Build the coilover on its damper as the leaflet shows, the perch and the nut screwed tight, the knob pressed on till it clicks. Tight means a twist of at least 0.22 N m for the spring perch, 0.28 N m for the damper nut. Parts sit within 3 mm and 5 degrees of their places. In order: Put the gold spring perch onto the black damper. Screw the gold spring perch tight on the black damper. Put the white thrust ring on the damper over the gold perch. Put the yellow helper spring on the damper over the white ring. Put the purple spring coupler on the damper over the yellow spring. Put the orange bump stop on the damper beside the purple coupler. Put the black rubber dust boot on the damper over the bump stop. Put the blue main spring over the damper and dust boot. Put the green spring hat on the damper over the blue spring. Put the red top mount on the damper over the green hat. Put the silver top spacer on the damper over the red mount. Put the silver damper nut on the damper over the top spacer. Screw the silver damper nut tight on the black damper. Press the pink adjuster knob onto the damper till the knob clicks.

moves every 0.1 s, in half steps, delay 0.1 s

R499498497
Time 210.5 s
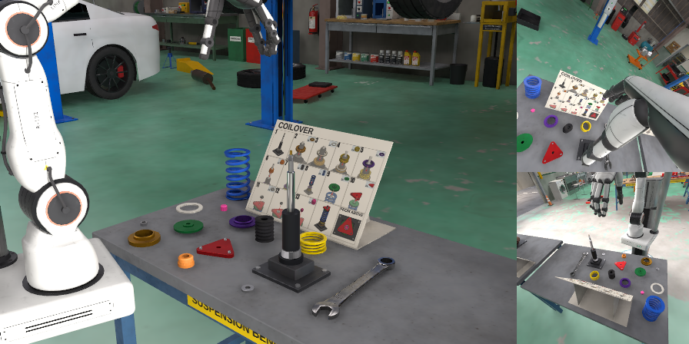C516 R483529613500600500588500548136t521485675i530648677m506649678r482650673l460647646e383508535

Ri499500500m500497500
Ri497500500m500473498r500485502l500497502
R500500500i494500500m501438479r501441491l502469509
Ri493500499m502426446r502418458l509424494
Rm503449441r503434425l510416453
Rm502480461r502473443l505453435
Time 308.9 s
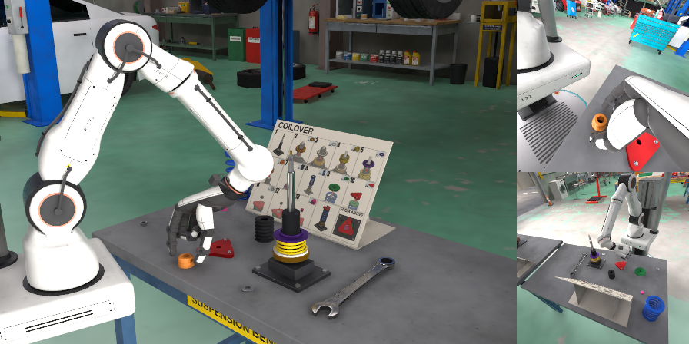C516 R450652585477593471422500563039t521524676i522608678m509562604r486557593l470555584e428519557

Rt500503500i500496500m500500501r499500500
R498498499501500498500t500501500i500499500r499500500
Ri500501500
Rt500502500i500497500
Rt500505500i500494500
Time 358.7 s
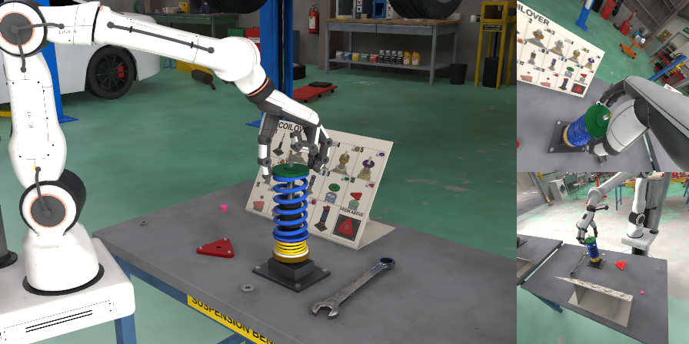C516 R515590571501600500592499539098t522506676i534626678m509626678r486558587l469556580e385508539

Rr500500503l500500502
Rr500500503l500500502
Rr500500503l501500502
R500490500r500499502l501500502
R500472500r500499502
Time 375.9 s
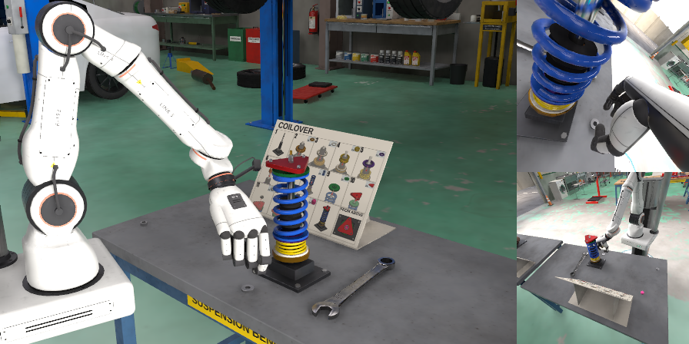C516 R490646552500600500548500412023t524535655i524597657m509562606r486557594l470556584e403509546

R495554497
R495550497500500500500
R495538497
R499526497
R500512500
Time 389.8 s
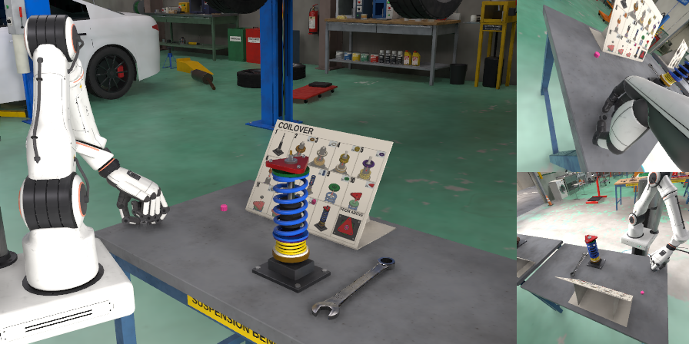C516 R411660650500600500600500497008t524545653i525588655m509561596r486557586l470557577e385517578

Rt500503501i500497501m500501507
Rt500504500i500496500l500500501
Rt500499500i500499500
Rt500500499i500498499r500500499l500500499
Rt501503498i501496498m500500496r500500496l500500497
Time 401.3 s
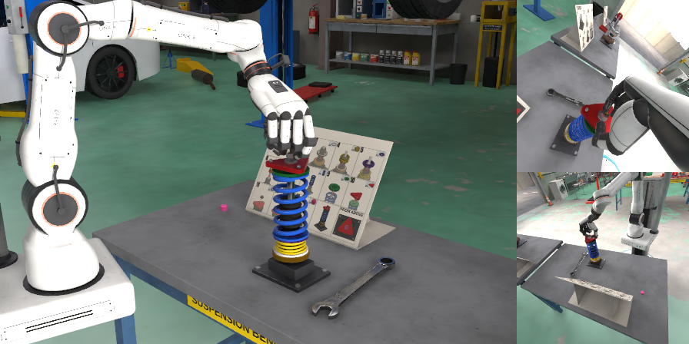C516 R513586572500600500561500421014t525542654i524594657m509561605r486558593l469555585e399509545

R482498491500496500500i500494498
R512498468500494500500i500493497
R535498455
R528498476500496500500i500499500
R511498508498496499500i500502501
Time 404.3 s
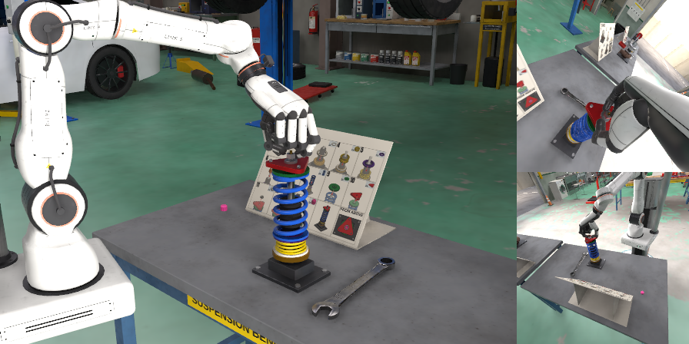C516 R513586574501600500580499440010t526547654i524594658m509561605r486557594l469555585e393508542

R479498475502498501500t499497500i500496498
R474500482500498500500
R485500485500496500500i501494498
R520498474500494500500i501493497
R545498467500496500500
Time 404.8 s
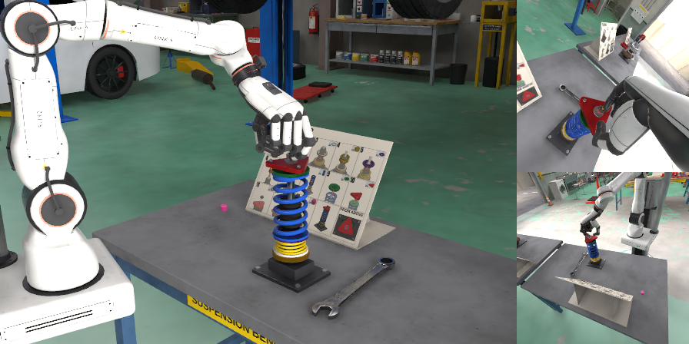C516 R510586569500600500582500443013t524543654i524593657m509561605r486557594l469555585e388508539

R533500485500496500500i500499500
R511500510501496498500i499501501
R507500522499496497500t502504500i500502501
R513502523498496499500t503504500
R521500516500496500500
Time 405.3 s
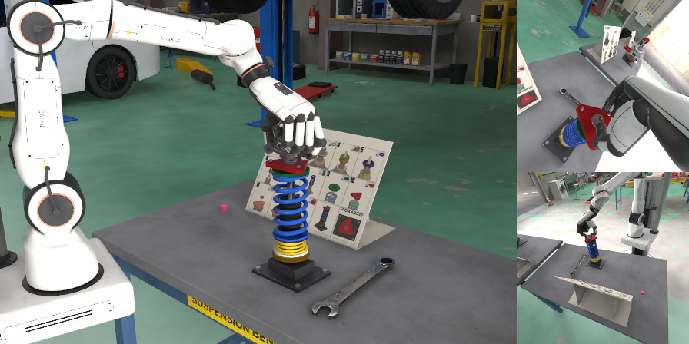C516 R516586567500600500584500446015t522540655i525590656m509561605r486557594l469555585e391508541

R513498514500496500500t504506499
R477496522500496500500t503507498
R450496526501496498500t501507498
R464498508501496498500t499501499
R487500486502494501500t498498500
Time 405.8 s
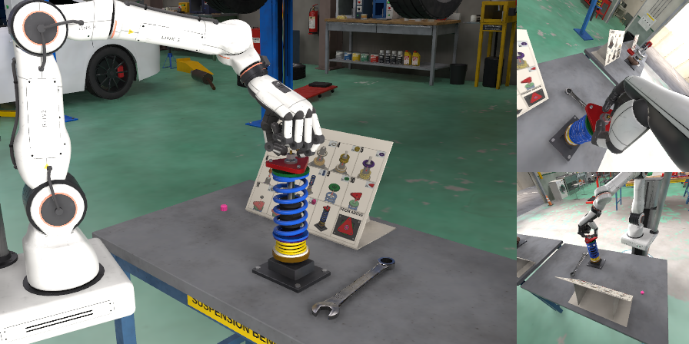C516 R514586573500600500586500450010t526545654i525592657m509561605r486557594l469555585e390508540

R491504475501496503500i500494498
R486500475502496501500i500494498
R480500483500496500500i500493498
R488500485500496500500t500499500
R524500476500496500500i501492498
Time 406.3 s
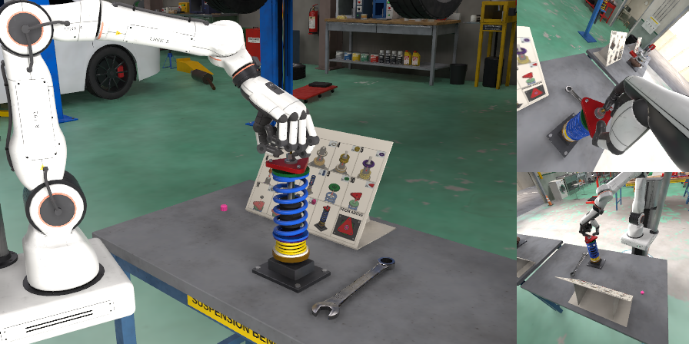C516 R511586569500600500589500454013t524543654i524594657m509561605r486557594l469555585e385508538

R551500472500496500500
R535500489500496500500i500499500
R510498512500496500500i499502500
R504498522499496497500t502505500i499503501
R509500525498496499500t504505499
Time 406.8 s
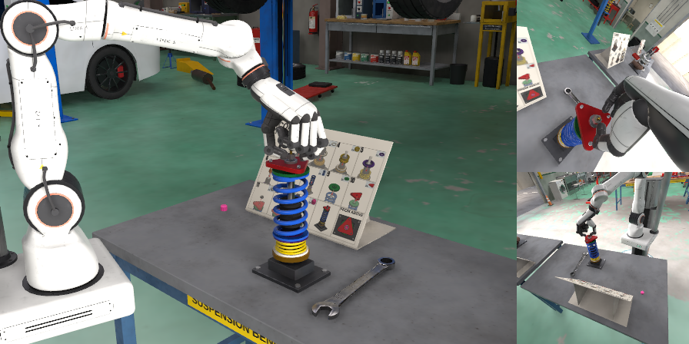C516 R516586566499600501591501458014t522539655i525588656m509561605r486557594l469555585e389508539

R517502518500496500500i500501500
R511502517500496500500t504507499
R475500521500496500500t503508498
R450498521500496500500t501507498
R464496504501494498500t500501499
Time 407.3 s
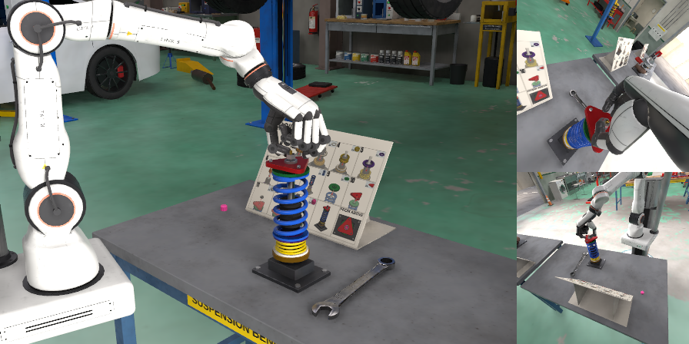C516 R516586572499600500592500461011t526544655i525590656m509561605r486557594l469555585e390508540

R490500485t498498501
R495502475501496503500t498497501i500495498
R488500476501496503500i500495499
R481498481502496501500i500494498
R489498483500496500500t500499500
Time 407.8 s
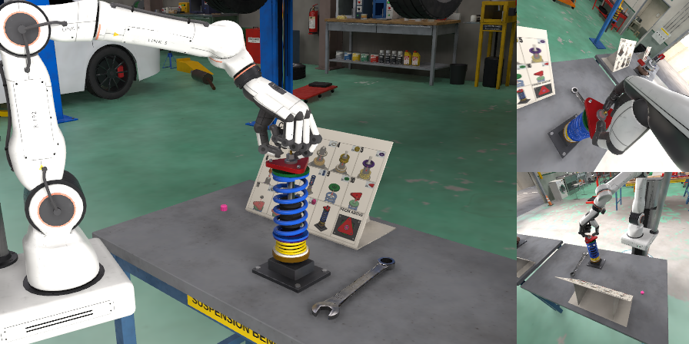C516 R512586570500600500594500466013t524544655i524594658m509561605r486557594l469555585e384508537

R524496481500496500500i501492497
R550496481500496500500i501493498
R536498496500496500500i500498500
R506500510501496498500i500502501
Rt502504499
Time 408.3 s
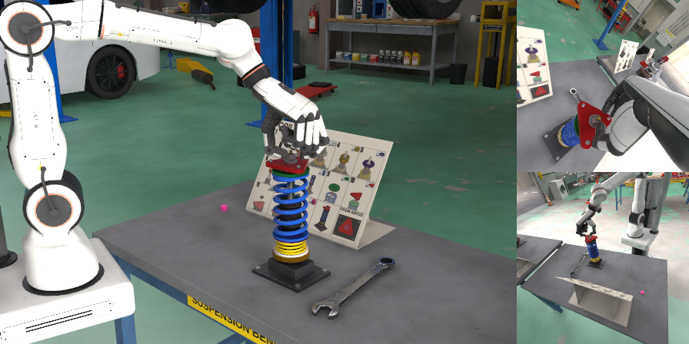C516 R517585566499600500595501470014t523539655i525588656m509561605r486557594l469555585e387508539

Rt502504499
Ri499501500
Rt502504499
R503500504
R505500512500498500500t503504499
R510500519500496500500
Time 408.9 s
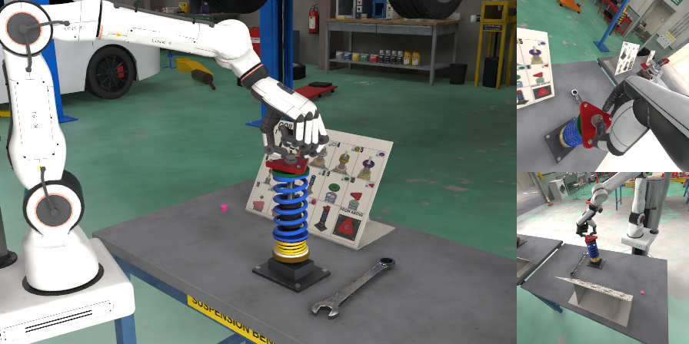C516 R516585567500600501596500471013t523541655i525590656m509561605r486557594l469555585e386508539

R517502520500496500500
R509504516500496500500t503506499
R474502516500496500500t503508499
R446498512500496500500t501507499
R462496498500496500500t499500500
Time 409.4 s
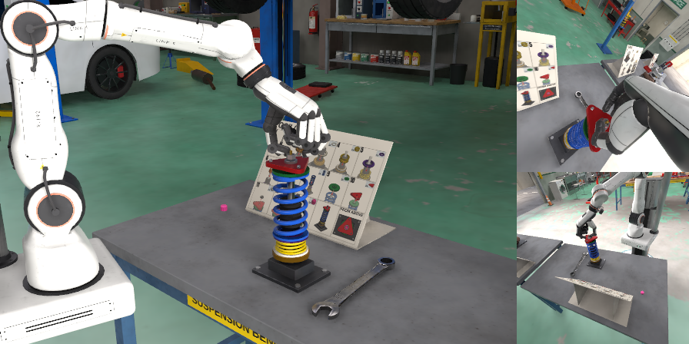C516 R516586572500600500597501475010t526545654i525590656m509561605r486557594l469555585e387508539

R491500482500496500500t498497500
R499504472501496503500t498496500i501494498
R492502473499496502500i501494498
R484502478500496500500i501493498
R491502482500496500500
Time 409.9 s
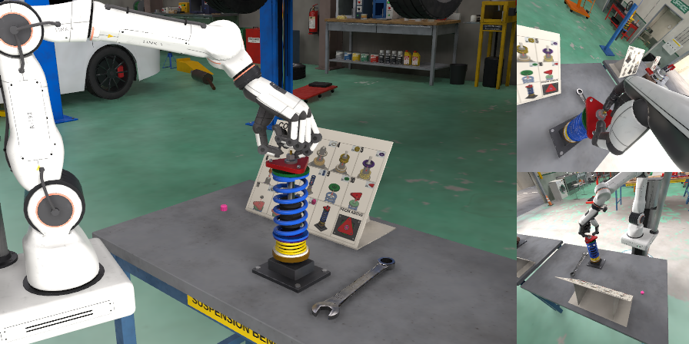C516 R512586569500600500598500479013t525543654i524594657m509561605r486557594l469555585e382508537

R529500484500496500500i501492498
R554498488500496500500
R536500501500496500500i500499500
R506500514500496500500i500502500
R499500524501496498500t502504500i499503501
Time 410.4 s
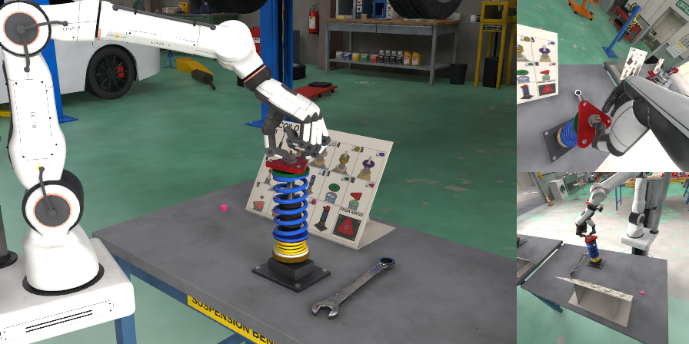C516 R518586566499600500599501483014t523539655i525587656m509561605r486557594l469555585e386508539

R504502527501496498500t503504500
R513502523500496500500t503505499
R507502517500496500500t504506499
R472500515500494500500t503508498
R446500508t501508498
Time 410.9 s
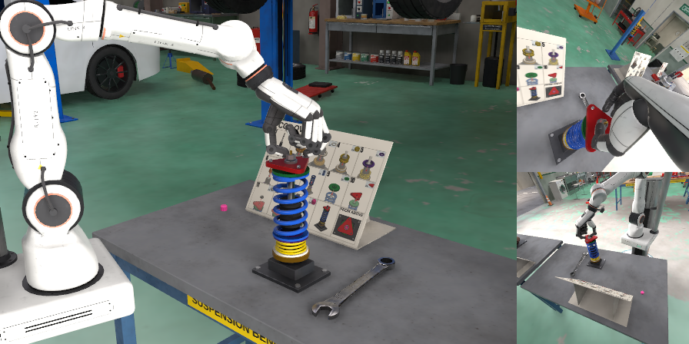C516 R518586572499600500599501487015t525539656i525590657m509561605r486557594l469555585e388508539

R463498494501496498500t499502500
R496500482500494500500t498498500
R501502476t499497500i501495498
R495500475500496500500i501495498
R488498476500496500500t500499500i501495498
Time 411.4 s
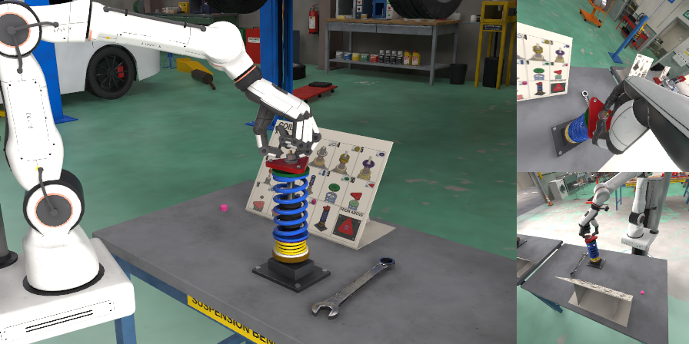C516 R513586570500600500600500492012t525544654i524593658m509561605r486557594l469555585e381508537

R493500478500496500500i501494498
R527500487502496501500i501493497
R552500496500496500500
R536500505500496500500i500499500
R504500514501496498500i499502501
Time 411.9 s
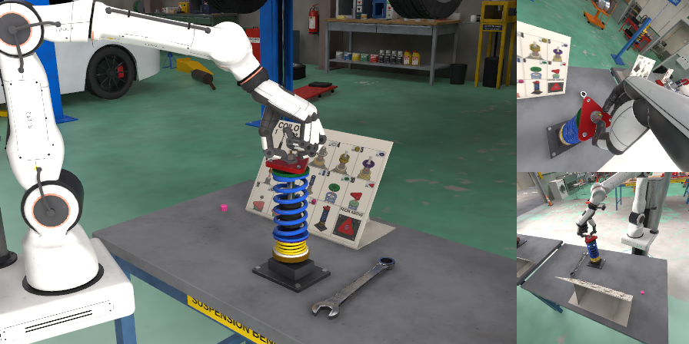C516 R517586566499600500600501496011t524542654i525588655m509561605r486557594l469555585e384508538

R496500520501496498500
R500500525500496500500t503504499
R509498525500496500500t504505499
R503500520t504507499
R469502508500496500500
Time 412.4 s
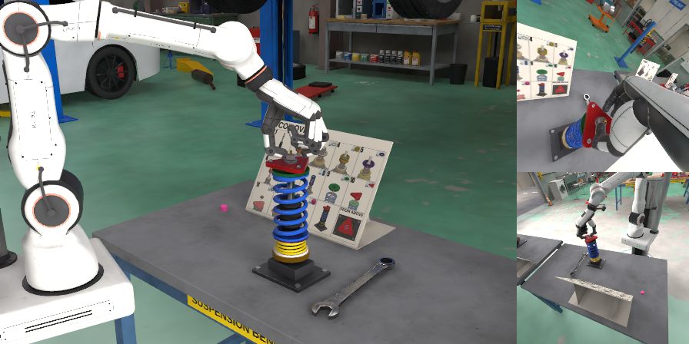C516 R518586571499600500600501501017t524538656i525590656m509561605r486557594l469555585e386508539

R444502500500494500500t501507498
R464498490501496498500t499501499
R496498482500496500500t498498500
R505502473499496502500t498497501
R499500472501496503500i501495499
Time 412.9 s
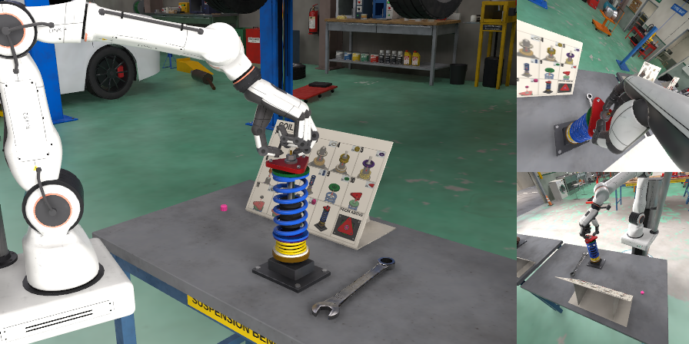C516 R512586571500600500600500505012t525545654i524594658m509561605r486557594l469555585e380509537

R491498475502496501500i501494498
R499500481500496500500i501493498
R533500493500496500500i501492497
R558498501500496500500
R534500509500496500500i500499500
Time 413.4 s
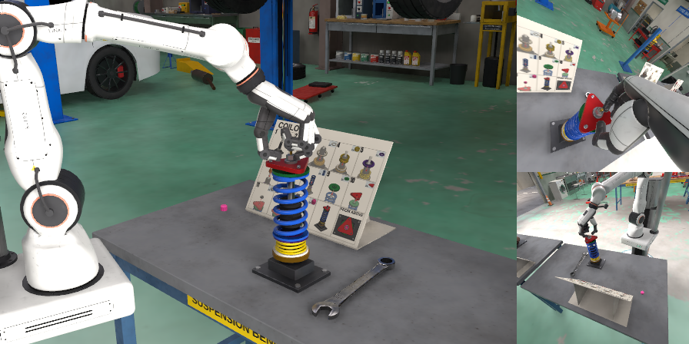C516 R515586566500600500600500509011t524543655i525589656m509561605r486557594l469555585e382508538

R501500516501496498500i500502501
R490500524501496498500t503504499i499502501
R495498527
R507498526500496500500t505505498
R502500522t505507498i500501500
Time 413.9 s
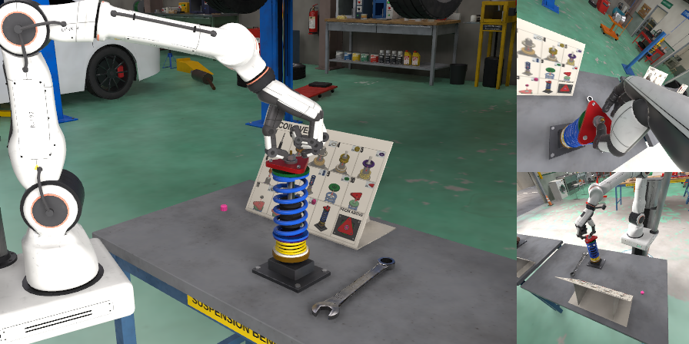C516 R518586570499600500599501513016t522539656i525590656m509561605r486557594l469555585e386508539

R468502506500496500500t504509497
R444500491501496498500t502508497
R464496483501496498500t499501500
R499498481500496500500t498498501
R510502476499496502500t498497501i500495498
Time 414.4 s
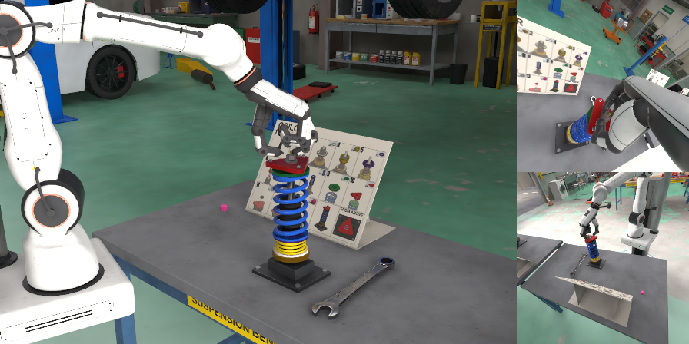C516 R511586572501600500598499517011t527546653i524595658m509561605r486557594l469555585e379509537

R502500474501496503500i500495498
R493500474502496501500i500495498
R500502479500496500500i500494498
R532502494500496500500i501493498
R553500510499496502500
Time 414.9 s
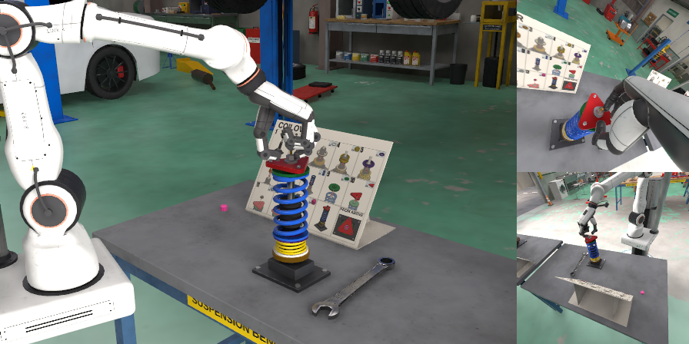C516 R513586566500600500598500522012t525543654i524592656m509561605r486557594l469555585e380509538

R533500515499496502500i500499500
R498500517501496498500i500502501
R486498522501496498500
R491498525501496498500t503504499
R502498526500496500500
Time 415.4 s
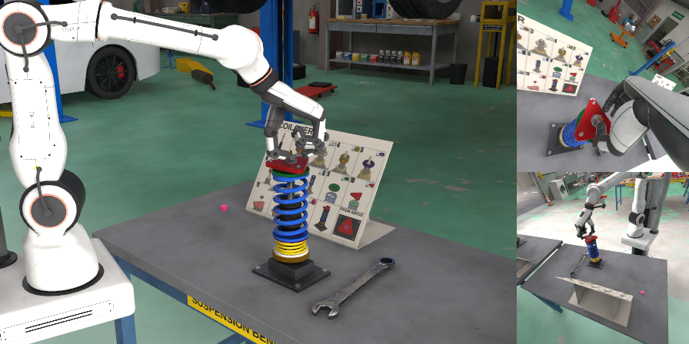C516 R518586569499600500597501526014t522540655i525590656m509561605r486557594l469555585e386508539

R497500519500496500500t503506499
R465502502500496500500t503508498
R443500488501494498500t502508498
R468498483t500501500
R502498483500496500500t499498501
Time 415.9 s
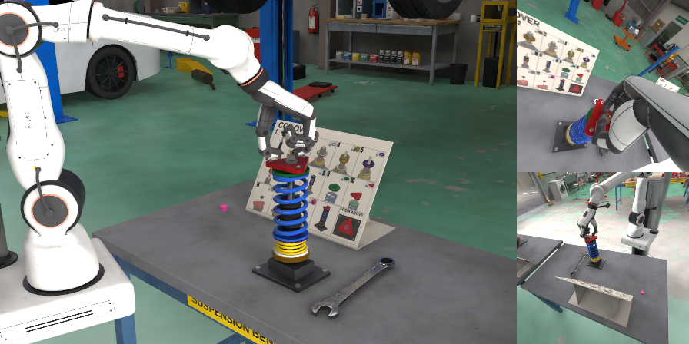C516 R511586572500600500595500530010t526546654i525592657m509561605r486557594l469555585e380509538

R515502476499496502500
R508500472501496503500t499498500i499495498
R497500471501496503500
R500500478500496500500i500494498
R529500502500496500500i501493498
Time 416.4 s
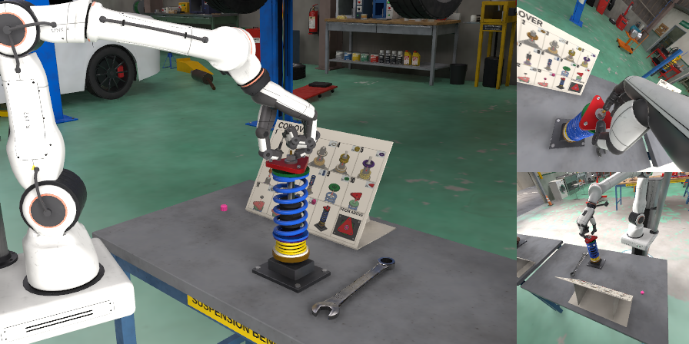C516 R513586567500600500594500534013t525543654i524594657m509561605r486557594l469555585e382508539

R550500522500496500500i501493498
R532500521500496500500i500498499
R497500510500496500500i500502501
R490500506t501505499
Rt502504499
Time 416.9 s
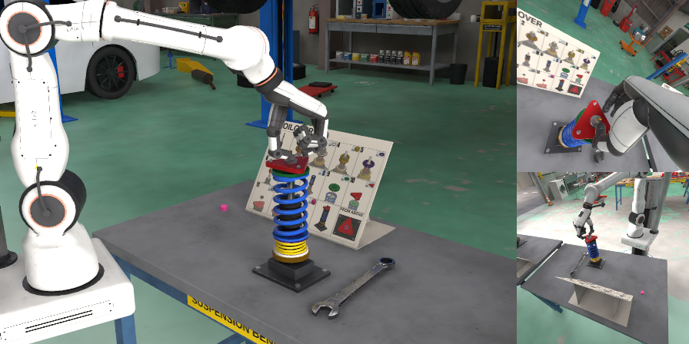C516 R518586569499600500592501538014t523540655i525589656m509561605r486557594l469555585e388508539

Rt502504499
hold
R500500504t503505499
R496498512500498500500
R496498520500496500500t503506499
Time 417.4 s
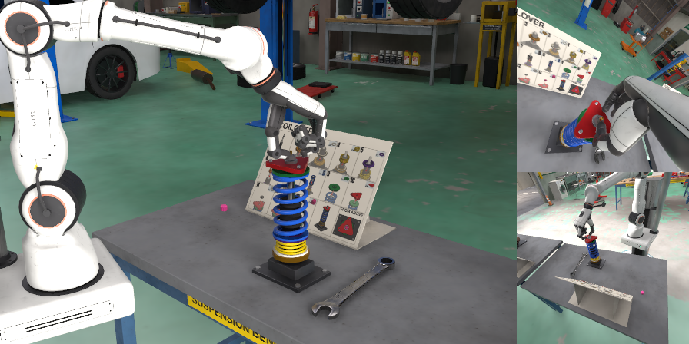C516 R518586570499600500592501539014t523541655i525590657m509561605r486557594l469555585e388508539

R500500525
R497504519500496500500t504507499
R468504497t504509498
R449502477501496498500t501508498
R470498475501496498500t499500500
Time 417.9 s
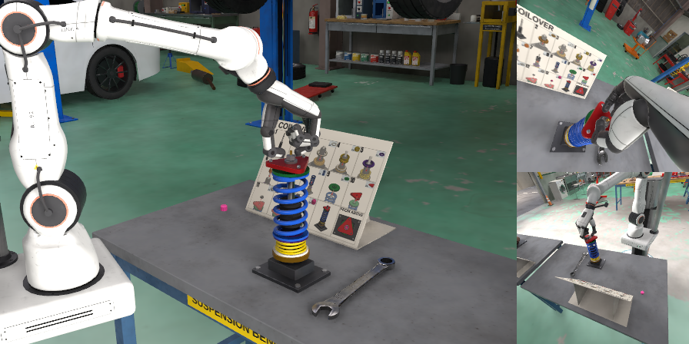C516 R513586572499600500591501542008t527546654i525590657m509561605r486557594l469555585e386508539

R505500482500494500500t498496500
R516502479i500495498
R511500474499496502500i500495498
R502498471500496500500i500495498
R506500480500496500500t499499501i500494498
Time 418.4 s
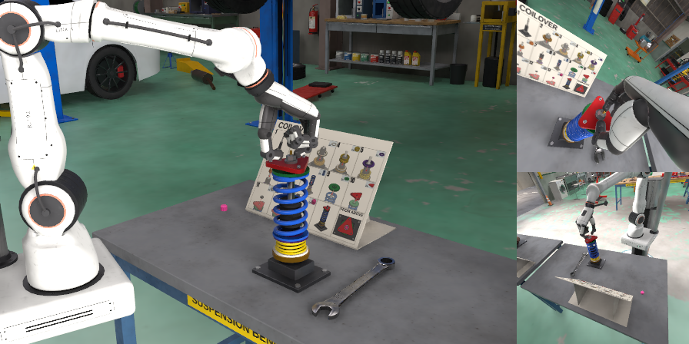C516 R514586567500600500588500547013t525543654i524593657m509561605r486557594l469555585e384508539

R533500506500496500500i500494498
R550500526499496502500i500495498
R527500526499496502500i500499500
R494498515501496498500i500502500
R482498518502496496500t503505498i500502501
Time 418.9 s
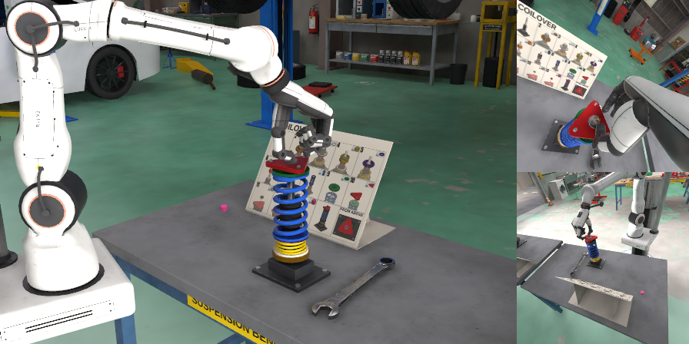C516 R520586569499600499586501550015t522539656i525589656m509561605r486557594l469555585e392508540

R485498524501496498500t504506498
R493500526500496500500t504506498
R491502518502496501500t504507498
R465504493502496501500t504510498
R450500474500496500500t502509497
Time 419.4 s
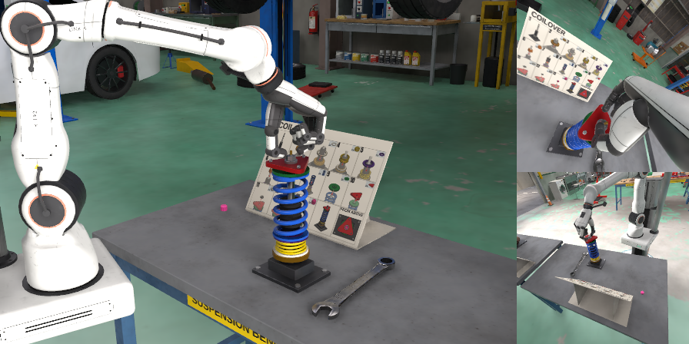C516 R516586574499600500584500554013t525541655i525591657m509561605r486557594l469555585e390508540

R473498474500496500500t500501500
R504500484500496500500t498497501
R519502481499496502500
R516500474499496502500i500497498
R508500472500496500500t500499500i500496498
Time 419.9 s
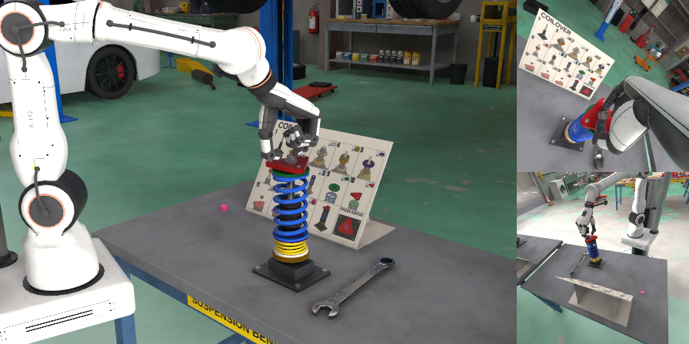C516 R513586569500600500582500558013t525544655i525593658m509561605r486557594l469555585e386508539

R508500481500496500500i500495498
R531502510500496500500
R547504531500496500500i500495499
R522502527500496500500i500499500
R491498513501496498500i500501501
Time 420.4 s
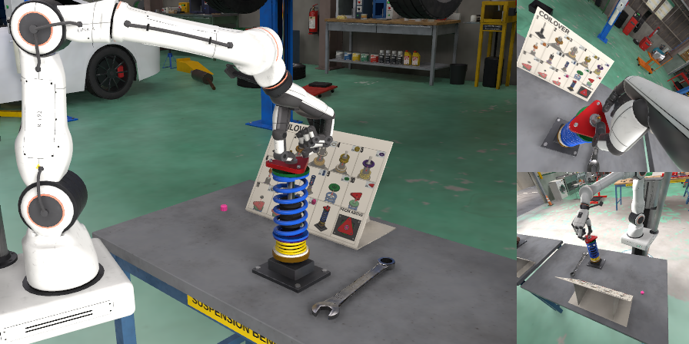C516 R520587569499600499579501561016t523538656i525589656m509561605r486557594l469555585e394508540

R478496516501496498500t502505499
R483496520500496500500t504506498
R489498526500496500500
R495500518502496501500t504507498
R492502494502496501500t505509498
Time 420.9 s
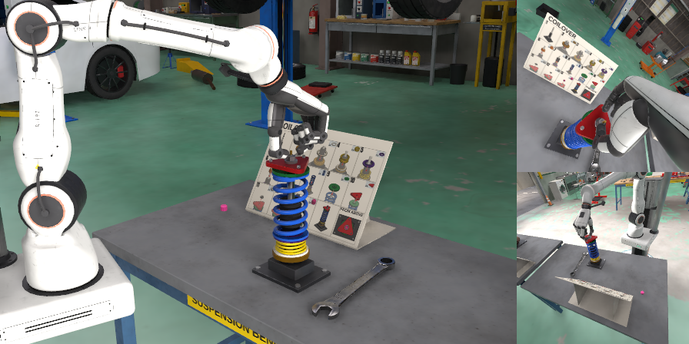C516 R517586573500600499576500565018t522537655i525590657m509561605r486557594l469555585e393508540

R492502476t505511498
R495500479500498500500t503509498
R497498492t500505499
R499498497500500500500
Rt499501500
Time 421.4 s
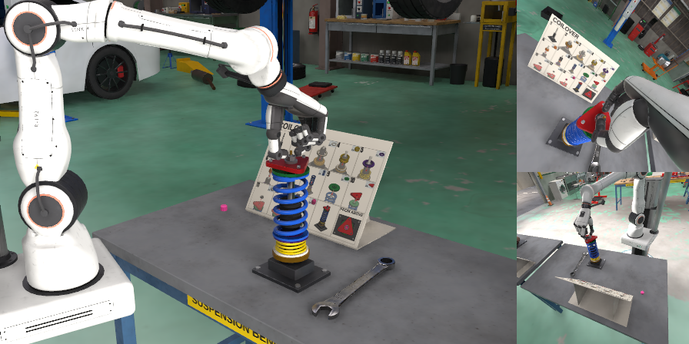C516 R515586570500600500575500566008t527547654i525590657m509561605r486557594l469555585e392508540

Rt498500500
R500500500t498498500
R497502501
Rt499496501
R498500499
